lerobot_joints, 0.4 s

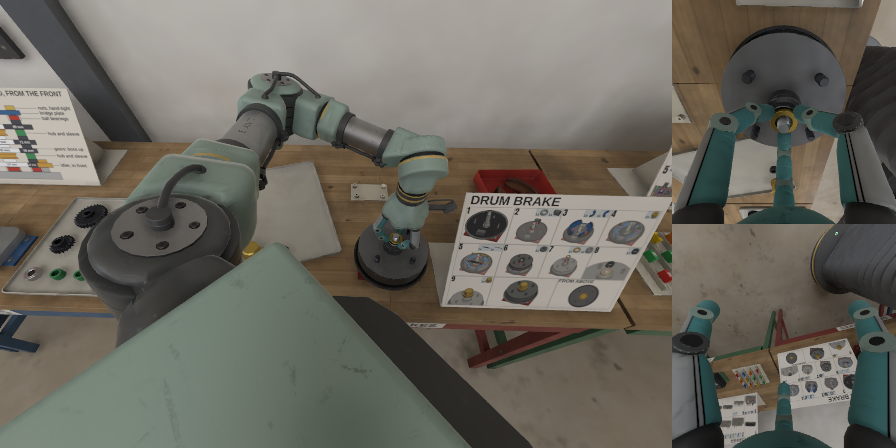R joints -10 122 25 109 -92 110 84, 363 -406 459, 0 0 -100, 0 100 0, 142, tips 0 -82 147, 71 41 147, -71 41 147. L joints 75 49 -91 118 -135 101 -64, 417 219 138, 0 0 -100, -23 -97 0, 26, tips 0 21 146, 18 -10 146, -19 -11 146. Torso joints 495. Base. Head 48 54. Camera 74 54 680, 39 44 -81, 74 -67 0
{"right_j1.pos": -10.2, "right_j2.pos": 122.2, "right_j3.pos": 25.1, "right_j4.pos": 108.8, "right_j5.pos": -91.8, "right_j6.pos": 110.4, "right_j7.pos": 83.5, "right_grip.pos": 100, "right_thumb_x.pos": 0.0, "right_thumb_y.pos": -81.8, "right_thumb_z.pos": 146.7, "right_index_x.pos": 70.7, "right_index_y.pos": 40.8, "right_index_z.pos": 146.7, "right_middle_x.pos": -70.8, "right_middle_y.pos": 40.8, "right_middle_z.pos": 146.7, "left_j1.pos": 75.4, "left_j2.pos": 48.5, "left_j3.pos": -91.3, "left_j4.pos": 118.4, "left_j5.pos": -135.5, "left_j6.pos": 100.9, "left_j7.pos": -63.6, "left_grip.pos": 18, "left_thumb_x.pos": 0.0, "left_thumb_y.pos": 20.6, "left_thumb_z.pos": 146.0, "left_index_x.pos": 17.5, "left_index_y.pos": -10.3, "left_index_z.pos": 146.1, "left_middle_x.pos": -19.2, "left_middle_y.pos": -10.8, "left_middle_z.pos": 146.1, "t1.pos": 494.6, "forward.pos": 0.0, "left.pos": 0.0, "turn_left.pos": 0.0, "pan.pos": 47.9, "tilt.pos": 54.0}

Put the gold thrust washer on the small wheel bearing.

{"right_j1.pos": -10.2, "right_j2.pos": 122.2, "right_j3.pos": 25.1, "right_j4.pos": 108.8, "right_j5.pos": -91.8, "right_j6.pos": 110.4, "right_j7.pos": 83.5, "right_grip.pos": 100, "right_thumb_x.pos": 0.0, "right_thumb_y.pos": -81.8, "right_thumb_z.pos": 146.7, "right_index_x.pos": 70.7, "right_index_y.pos": 40.7, "right_index_z.pos": 146.8, "right_middle_x.pos": -70.7, "right_middle_y.pos": 40.7, "right_middle_z.pos": 146.8, "left_j1.pos": 75.4, "left_j2.pos": 48.5, "left_j3.pos": -91.3, "left_j4.pos": 118.4, "left_j5.pos": -135.5, "left_j6.pos": 100.9, "left_j7.pos": -63.5, "left_grip.pos": 24, "left_thumb_x.pos": 0.0, "left_thumb_y.pos": 25.3, "left_thumb_z.pos": 146.3, "left_index_x.pos": 21.6, "left_index_y.pos": -13.1, "left_index_z.pos": 146.6, "left_middle_x.pos": -23.6, "left_middle_y.pos": -13.3, "left_middle_z.pos": 146.6, "t1.pos": 494.5, "forward.pos": 0.0, "left.pos": 0.0, "turn_left.pos": 0.0, "pan.pos": 47.9, "tilt.pos": 54.0}
